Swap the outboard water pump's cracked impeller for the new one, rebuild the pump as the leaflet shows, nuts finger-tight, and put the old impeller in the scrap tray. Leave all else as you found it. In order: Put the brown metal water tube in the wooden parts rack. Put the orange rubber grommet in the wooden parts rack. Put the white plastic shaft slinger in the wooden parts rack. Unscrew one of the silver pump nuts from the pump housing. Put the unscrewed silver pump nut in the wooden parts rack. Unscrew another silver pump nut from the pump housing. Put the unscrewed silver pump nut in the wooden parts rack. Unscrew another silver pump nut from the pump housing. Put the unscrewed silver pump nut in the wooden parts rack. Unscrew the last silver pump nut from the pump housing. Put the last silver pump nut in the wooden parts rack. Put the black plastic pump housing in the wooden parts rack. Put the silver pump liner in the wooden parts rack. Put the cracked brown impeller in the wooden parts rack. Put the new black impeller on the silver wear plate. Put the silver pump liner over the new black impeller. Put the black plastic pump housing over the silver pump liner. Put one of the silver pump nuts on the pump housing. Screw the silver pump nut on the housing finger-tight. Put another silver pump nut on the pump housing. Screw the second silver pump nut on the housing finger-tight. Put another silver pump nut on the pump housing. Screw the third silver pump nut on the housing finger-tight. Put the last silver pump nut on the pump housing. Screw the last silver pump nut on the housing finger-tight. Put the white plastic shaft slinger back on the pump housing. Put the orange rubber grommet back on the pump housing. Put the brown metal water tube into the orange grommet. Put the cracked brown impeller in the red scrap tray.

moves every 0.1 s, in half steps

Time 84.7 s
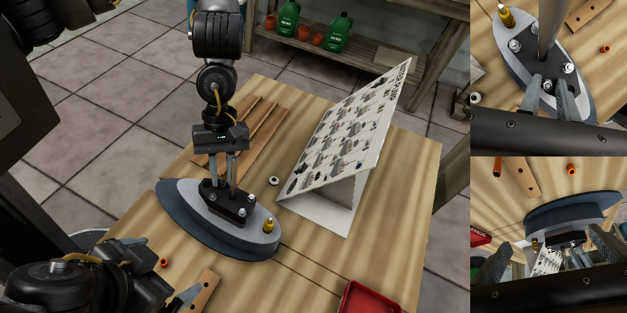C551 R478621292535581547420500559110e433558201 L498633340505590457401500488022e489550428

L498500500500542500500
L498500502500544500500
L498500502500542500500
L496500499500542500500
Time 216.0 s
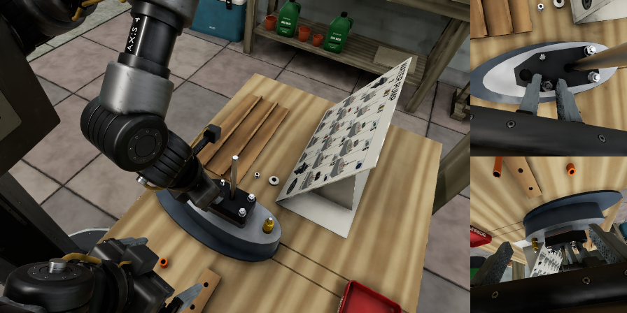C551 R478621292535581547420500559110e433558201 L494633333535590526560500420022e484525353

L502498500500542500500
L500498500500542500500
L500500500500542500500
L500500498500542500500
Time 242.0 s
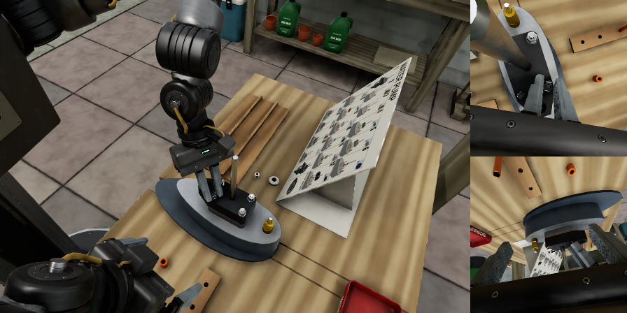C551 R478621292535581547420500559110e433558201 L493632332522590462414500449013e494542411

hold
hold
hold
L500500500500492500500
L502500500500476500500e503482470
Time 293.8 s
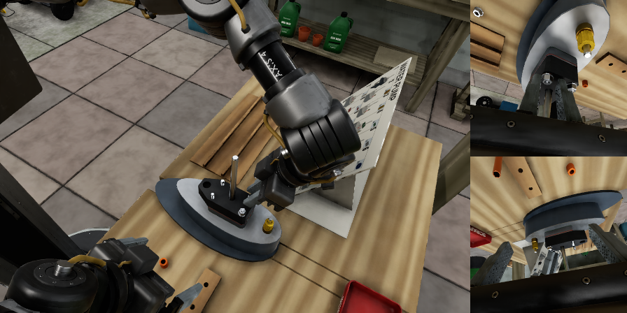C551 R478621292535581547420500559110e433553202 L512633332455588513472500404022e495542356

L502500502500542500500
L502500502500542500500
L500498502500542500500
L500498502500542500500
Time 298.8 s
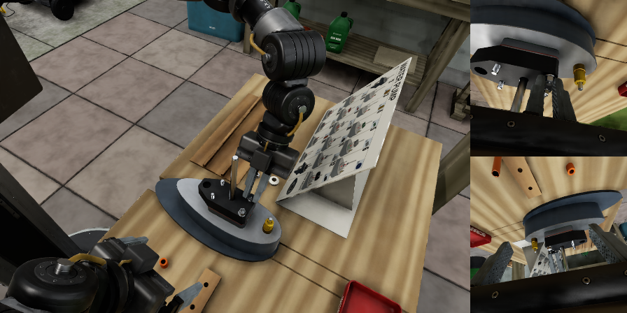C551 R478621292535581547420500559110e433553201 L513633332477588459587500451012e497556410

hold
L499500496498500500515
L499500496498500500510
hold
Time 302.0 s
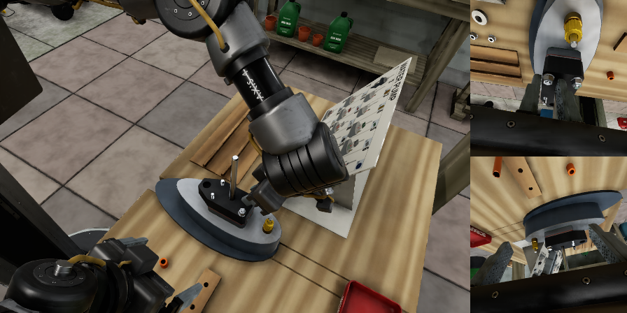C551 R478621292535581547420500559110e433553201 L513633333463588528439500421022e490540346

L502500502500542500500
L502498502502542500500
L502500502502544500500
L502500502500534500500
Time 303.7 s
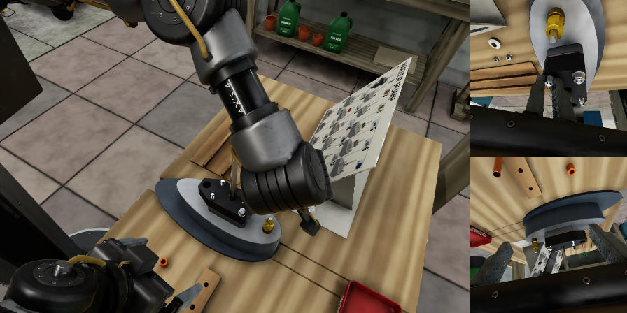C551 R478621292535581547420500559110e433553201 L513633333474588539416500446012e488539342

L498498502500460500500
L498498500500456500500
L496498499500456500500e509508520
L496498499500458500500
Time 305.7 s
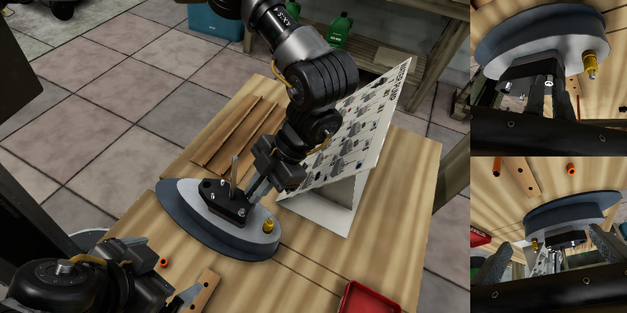C551 R478621292535581547420500559110e433553201 L513633332459589478547500412012e500548389

L497500493498458502500
L497500493498458502500
L497498493498458502500
L497498493498458500500
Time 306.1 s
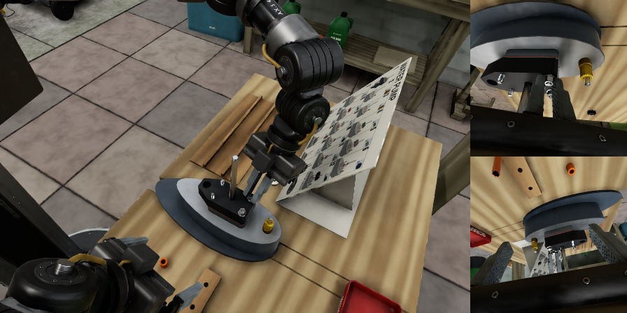C551 R478621292535581547420500559110e433553201 L513633332467589467571500430012e499553401

L497498491498458500500
L497498491498460502500
L497498491498474502500
hold
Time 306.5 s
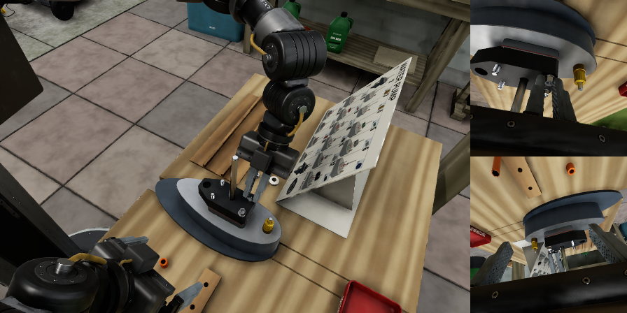C551 R478621292535581547420500559110e433553201 L513633332477589460587500451012e497556410

hold
hold
L497498493498502500515
L497498493498502500510
hold
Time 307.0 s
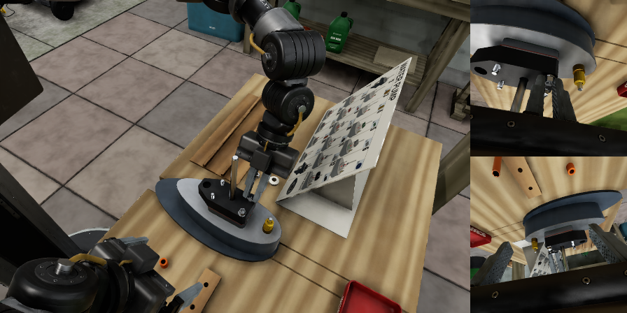C551 R478621292535581547420500559110e433553201 L513633332477589460587500451013e497556410

hold
hold
hold
L500500502500508500500
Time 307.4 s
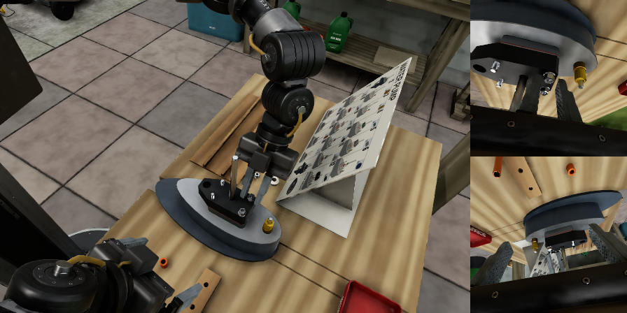C551 R478621292535581547420500559110e433553201 L513633331477588459587500451022e497557410

L498500502500524500500
L498500500500538500500
L498500500500542500500
L500500500500542500500
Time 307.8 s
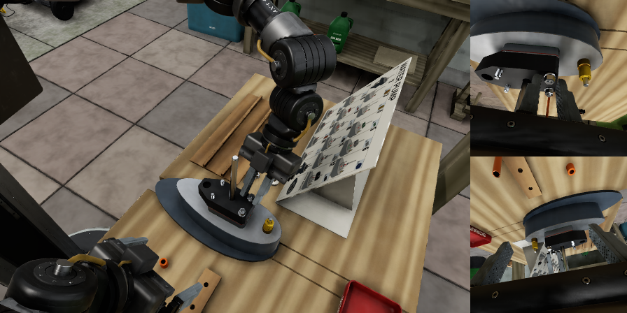C551 R478621292535581547420500559110e433553201 L512633331469588465574500433022e498554403

L500500502502542500500
L500500502500542500500
L498500502500542500500e506466436
L498500502500542500500
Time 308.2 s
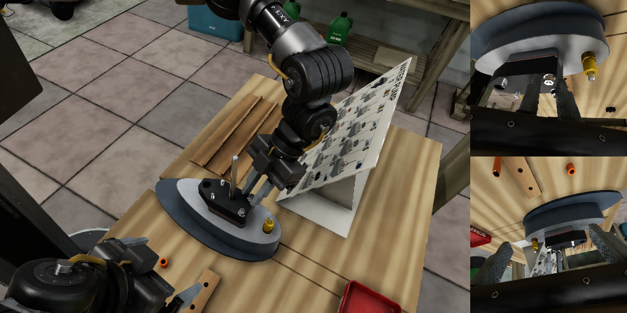C551 R478621292535581547420500559110e433553202 L512633332459588475551500414022e500549391

L500498502502542498500
L500500502502542500500
L500498502500542500500
L500500500500542500500
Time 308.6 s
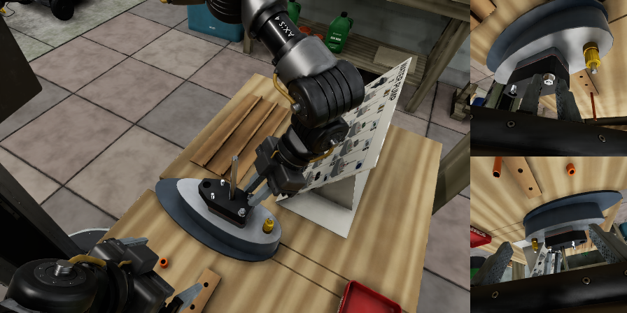C551 R478621292535581547420500559110e433553202 L512633332454588489524500403022e500545377

L500500500500542500500
L500500500500542500500
L497500504500544498500
L497500504500542498500
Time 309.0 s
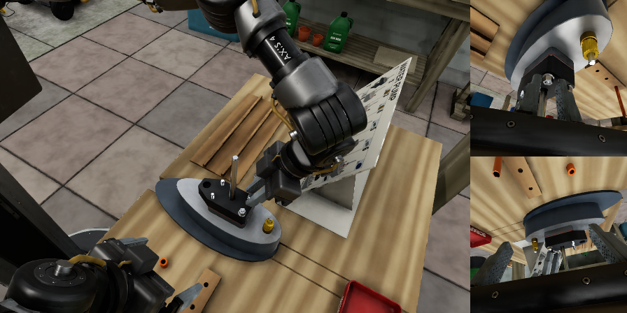C551 R478621292535581547420500559110e433553202 L512633332453588503494499400022e497543363

L499500504502542500500
L500500502502542500500
L500500500500542500500
L502500500500542500500
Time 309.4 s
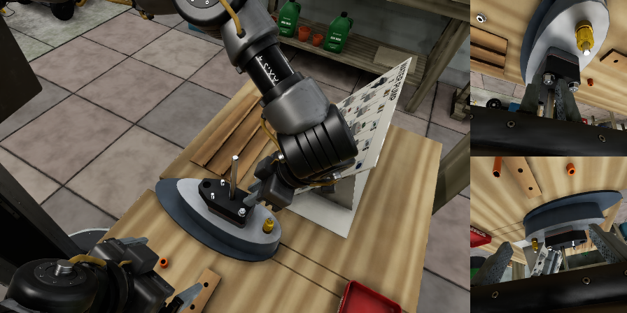C551 R478621292535581547420500559110e433553202 L512633333456588516465500406022e494541353

L502500502500542500500e484500461
L502500502500542498500
L502500502500542500500
L502498502500544500500
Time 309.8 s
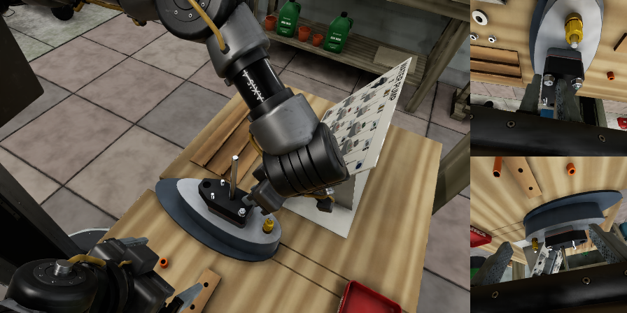C551 R478621292535581547420500559110e433553201 L513633333463588529439500421022e490541346

L500500500500542500500
L500500500500542500500
L502500502502542500500
L502498502500534500500
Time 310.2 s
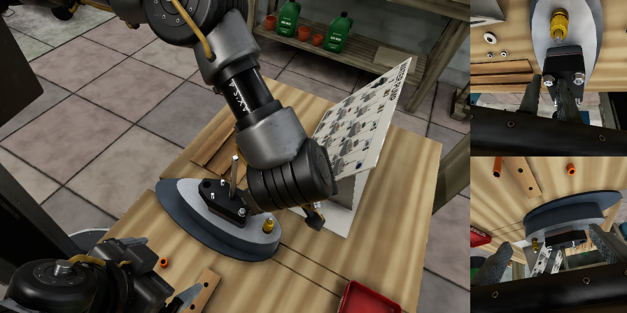C551 R478621292535581547420500559110e433553201 L513633333473588539418500443022e488540342

hold
L500500500500504500500
hold
hold
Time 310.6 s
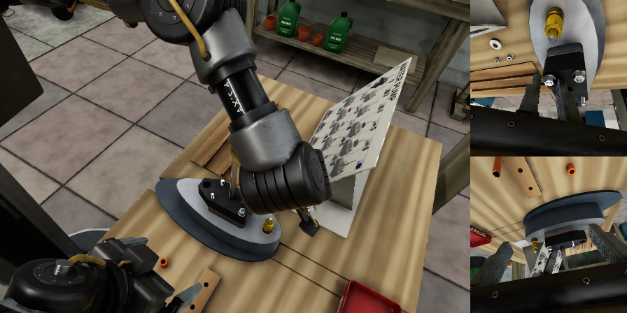C551 R478621292535581547420500559110e433553201 L513633333476588540414500449022e488539341

L500500500500500498478
hold
L500498502500500500500
hold
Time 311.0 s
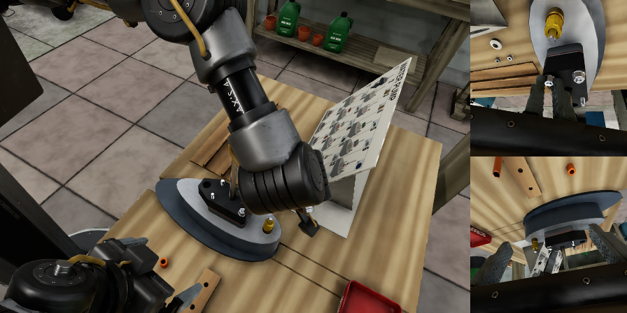C551 R478621292535581547420500559110e433553201 L513633333476588541414500449012e488539342

L500498502500496500500
L500500500500484500500
L498500500500468500500
L498500500500460500500
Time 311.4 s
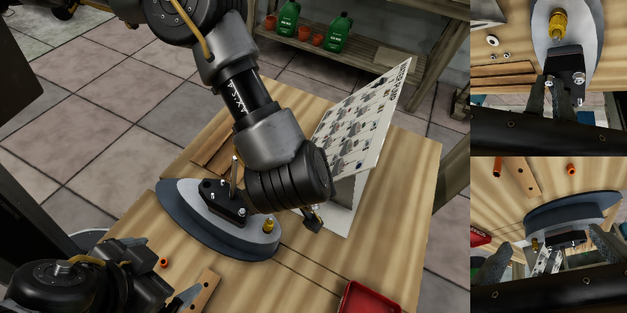C551 R478621292535581547420500559110e433553201 L513633333472588538420500440012e489540342

L498500500500458500500
L498500500500458500500
L498500500500458500500e511502522
L496500499500458500500
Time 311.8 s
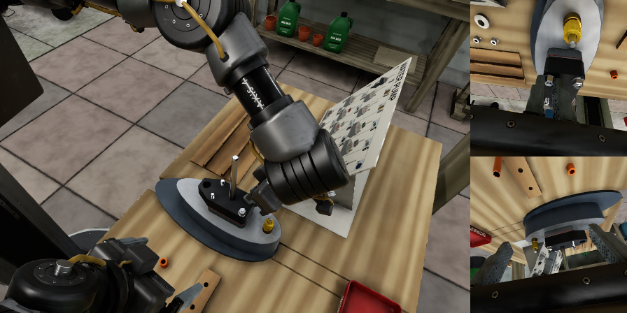C551 R478621292535581547420500559110e433553201 L513633333462588528441500419012e491543346

L496500499500458500500
L496500499500458500500e516500541
L496500499500458500500
L496500497500458500500e517498547
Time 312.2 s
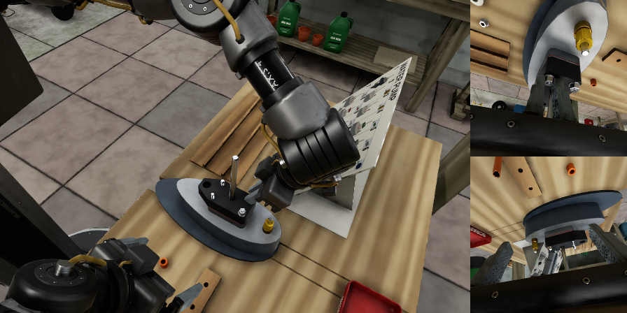C551 R478621292535581547420500559110e433553201 L513633333456589515467500405012e494543353

L496500497500456502500
L494500497500458502500
L494500497500458502500
L495500495500458502500e516498567
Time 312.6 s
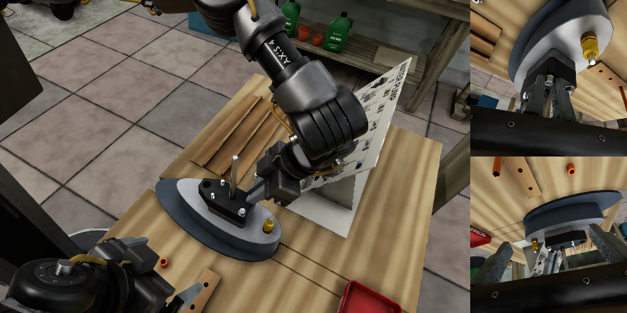C551 R478621292535581547420500559110e433553201 L513633333454589502497501400012e497544364

L495498495498458502500
L495498495498458500500
L495498495500458502500
L495498495500458502500
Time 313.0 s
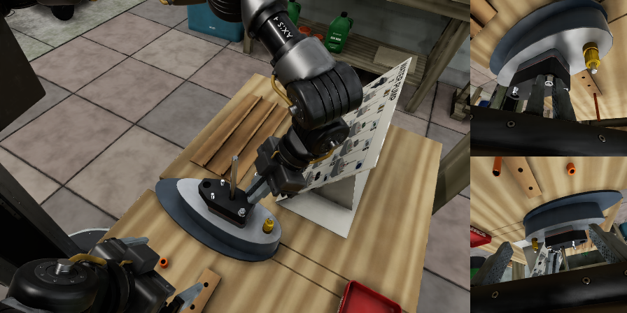C551 R478621292535581547420500559110e433553201 L513633332455589488527500404012e500544379

L495496493498458502500
L495498493498458502500
L495498493498458502500
L495498493498460502500
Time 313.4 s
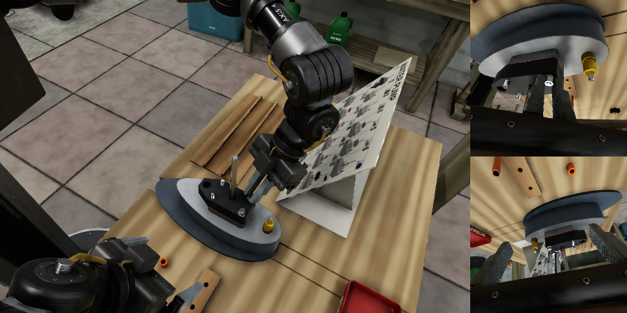C551 R478621292535581547420500559110e433553201 L513633332461589475554500416012e500549393

L495498493498460502500
L497498491498458502500
L497498491498458500500
L497498491498458500500
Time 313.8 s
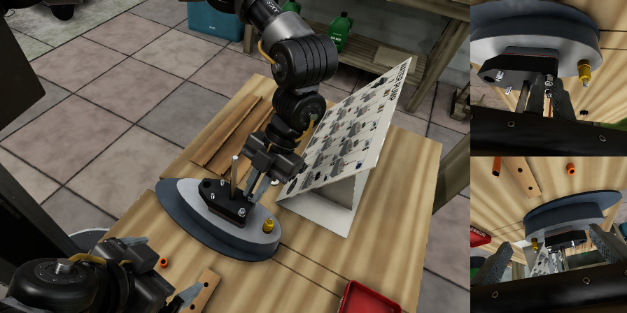C551 R478621292535581547420500559110e433554201 L513633332470589465577500436012e498553405

L497498491498462502500
L497496491498476502500
hold
hold
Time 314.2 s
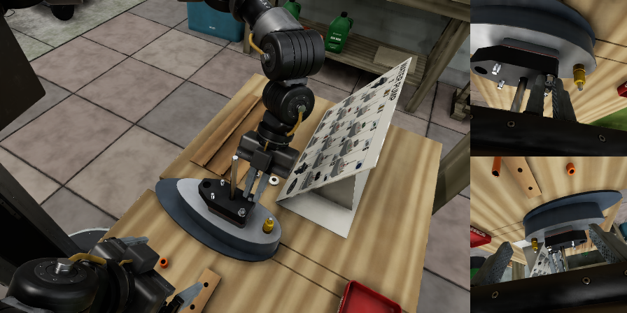C551 R478621292535581547420500559110e433554201 L513633332477589460587500451012e497556410

hold
L497498493498500500514
L497498493498500500510
hold
L497498493
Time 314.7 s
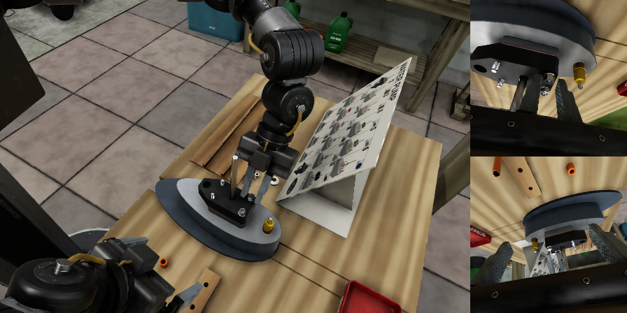C551 R478621292535581547420500559110e433553201 L513632331477588459587500451022e497556411

hold
hold
L500500502500510500500
L498500502500526500500
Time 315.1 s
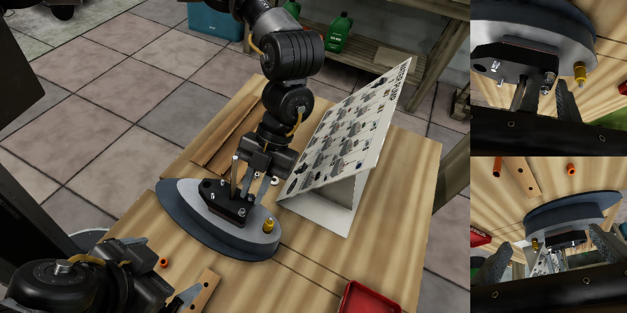C551 R478621292535581547420500559110e433554201 L513633331476588459586500449022e497556410

L498500500500538500500
L500500500500542500500
L500500500500542500500
L500500502502542500500
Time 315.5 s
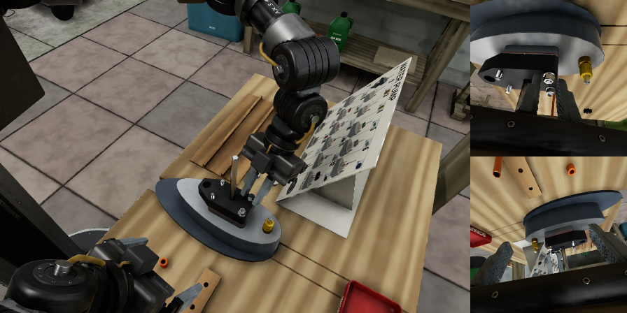C551 R478621292535581547420500559110e433554201 L512633331466588467569500428022e499552401

L500500502502542500500
L500500500500542500500
L498498500500542500500
L498498502500542498500
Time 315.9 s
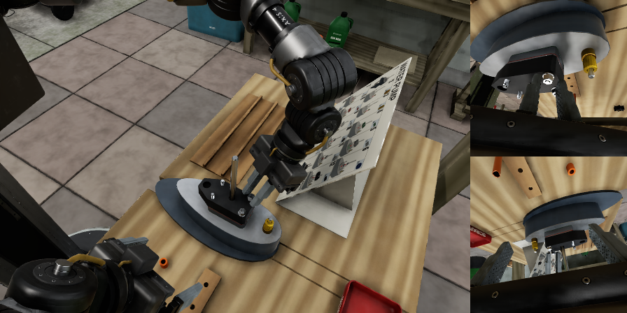C551 R478621292535581547420500559110e433553201 L512633331457588479545500411022e500548388

L497498504500542498500
L497500504500544500500
L500500502500544500500
L500502502502542500500
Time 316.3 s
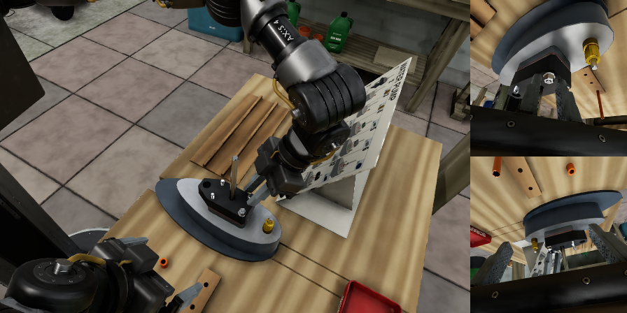C551 R478621292535581547420500559110e433553201 L512632332453588492516499401022e499545374

L500502502502542500500
L500500502500542500500
L500500502500542498500
L500502502500542498500
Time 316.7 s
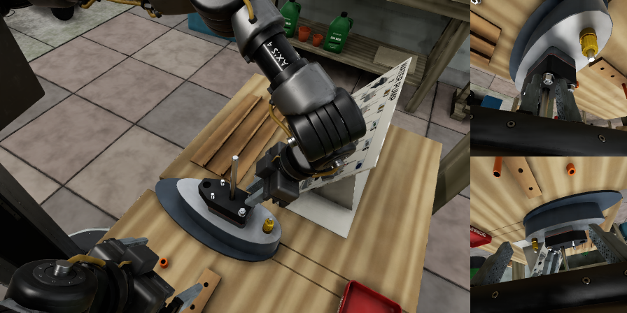C551 R478621292535581547420500559110e433553201 L512633332453588506486500401022e496543361

L502500500500542500500
L502500500500542500500
L500500502500542500500
L499500504500542500500
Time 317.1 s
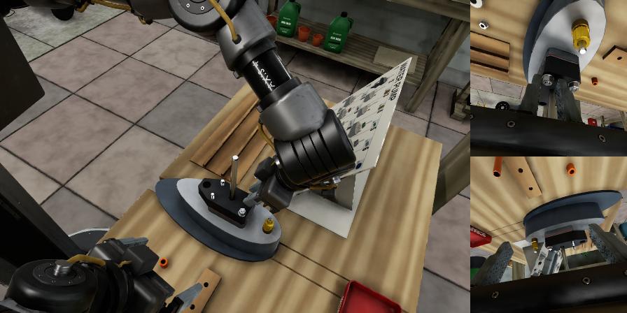C551 R478621292535581547420500559110e433553201 L512633332457588520458500409022e493541351

L499500504500542500500
L502500502500542500500
L502500502502542500500
L502500500502542498500
